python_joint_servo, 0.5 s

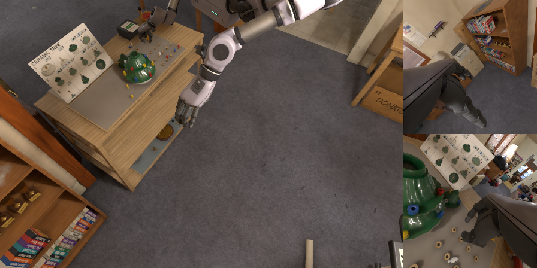R joints -59 41 116 -22 -53 105, 165 -484 1019, 0 0 -100, 58 -81 0, 11, tips 15 27 123, 22 62 124, 5 43 74, -11 40 66, -27 38 59. L joints -5 128 127 86 -36 54, 488 385 1466, 0 0 -100, -100 0 0, 96, tips 15 12 123, 26 -105 124, 5 -106 125, -16 -106 122, -40 -102 103. Torso joints 802. Base. Camera 793 799 2172, -32 -39 -86, -75 66 -2
right.servo_j([-1.034, 0.707, 2.025, -0.391, -0.927, 1.828])
right.gripper.move(0.011)
right.move_thumb(0.015, 0.027, 0.123)
right.move_index(0.022, 0.062, 0.124)
right.move_middle(0.005, 0.043, 0.074)
right.move_ring(-0.011, 0.040, 0.066)
right.move_little(-0.027, 0.038, 0.059)
left.servo_j([-0.087, 2.241, 2.222, 1.505, -0.622, 0.950])
left.gripper.move(0.096)
left.move_thumb(0.015, 0.012, 0.123)
left.move_index(0.026, -0.105, 0.124)
left.move_middle(0.005, -0.106, 0.125)
left.move_ring(-0.016, -0.106, 0.122)
left.move_little(-0.040, -0.102, 0.103)
torso.move(0.802)
base.move(0.000, 0.000, 0.000)

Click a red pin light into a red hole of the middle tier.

right.servo_j([-0.992, 0.238, 1.834, -0.738, -0.756, 1.781])
right.move_thumb(0.015, 0.027, 0.125)
right.move_index(0.022, 0.066, 0.125)
right.move_ring(-0.011, 0.040, 0.065)
right.move_little(-0.027, 0.038, 0.060)
left.servo_j([-0.088, 2.243, 2.222, 1.503, -0.621, 0.953])
